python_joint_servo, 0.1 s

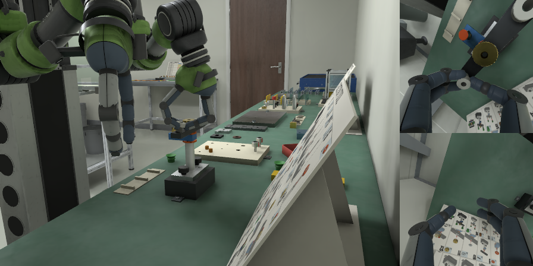R joints 11 -5 121 -29 -87 -137, 442 -348 212, 0 0 -100, -50 87 0, 38, tips 0 -28 145, 12 27 147, -12 27 147. L joints -41 7 100 -19 -98 -112, 396 -70 159, -27 -20 -94, 82 46 -34, 5, tips 0 11 128, 12 -9 128, -12 -13 131. Torso joints 816. Base. Camera 711 -693 313, -39 89 -23, 92 39 -3
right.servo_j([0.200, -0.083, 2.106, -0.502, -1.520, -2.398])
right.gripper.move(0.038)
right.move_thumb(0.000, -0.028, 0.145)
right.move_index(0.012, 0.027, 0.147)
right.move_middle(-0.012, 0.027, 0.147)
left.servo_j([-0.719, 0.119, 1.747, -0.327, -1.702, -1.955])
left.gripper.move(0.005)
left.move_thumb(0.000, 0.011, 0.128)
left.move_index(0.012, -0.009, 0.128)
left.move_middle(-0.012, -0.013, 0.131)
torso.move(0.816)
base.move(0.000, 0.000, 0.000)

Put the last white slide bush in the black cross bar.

right.move_thumb(0.000, -0.028, 0.146)
right.move_index(0.012, 0.027, 0.146)
left.servo_j([-0.818, 0.089, 1.774, -0.518, -1.674, -1.894])
left.gripper.move(0.000)
left.move_thumb(0.000, 0.004, 0.124)
left.move_index(0.012, -0.006, 0.127)
left.move_middle(-0.012, -0.003, 0.126)
